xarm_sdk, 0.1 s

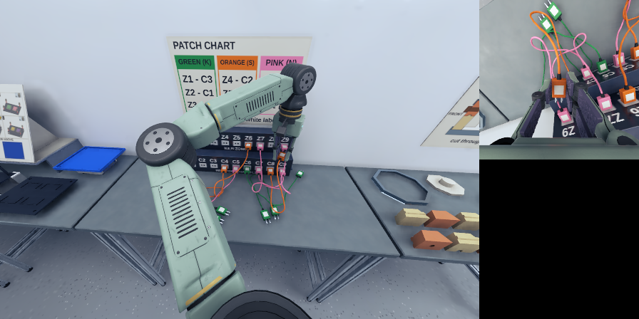R 716 18 1020, 0 -1 -100, 20 98 -1, 24. Base. Camera 238 26 1360, 75 23 -62, 30 -95 0
arm.set_servo_cartesian([715.9, 18.0, 1020.0, -179.7, 0.3, 168.2])
arm.set_gripper_position(169)
base.move(0.0, 0.0, 0.0)

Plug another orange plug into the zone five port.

arm.set_servo_cartesian([715.4, 76.5, 1024.0, -180.1, 0.1, 180.2])
arm.set_gripper_position(1)
